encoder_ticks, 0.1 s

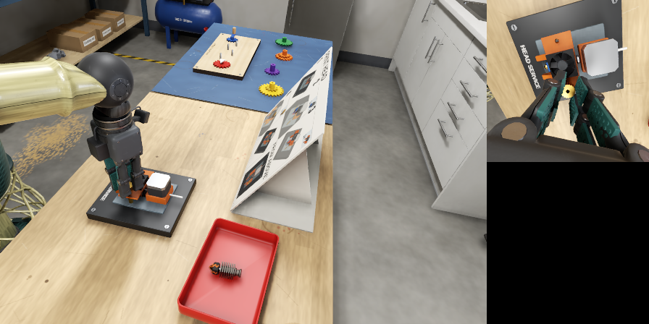R joints 124 19 72 102 121 79 2, 644 92 88, -1 0 -100, 95 -30 -1, 17. Torso joints 422. Camera 1025 -255 573, -26 71 -65, 91 41 8
3462,2264,2867,3212,3426,2946,2074,17,422

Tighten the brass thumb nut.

3479,2260,2847,3214,3441,2930,2190,0,422
